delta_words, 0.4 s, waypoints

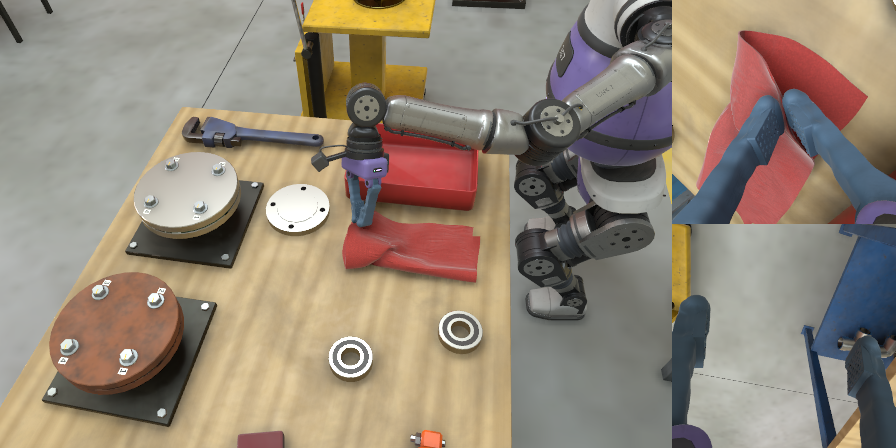R 260 608 1239, 0 100 0, -20 0 -98, 100. L 3 750 636, -7 88 -47, -52 37 77, 2. Camera 809, -5 77 64, 100 6 0

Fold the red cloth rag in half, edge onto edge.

R right 0 L left 1 down 2 away 2 ccw 1 close 1
